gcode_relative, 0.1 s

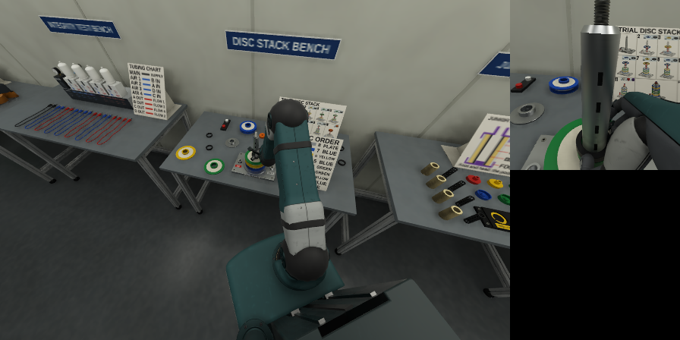R 662 -91 113, 48 38 -79, 63 -78 0, 26, tips 17 19 107, 16 75 108, 6 45 63. Base. Camera 11 147 850, 58 -21 -79, -34 -94 0

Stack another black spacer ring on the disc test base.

G91 G1 X0.1 Y0.0 Z1.5 A0.0 B0.0 C0.0 S29.8
M100 (thumb) -1.2 -2.5 1.2
M100 (index) 0.0 2.1 0.2
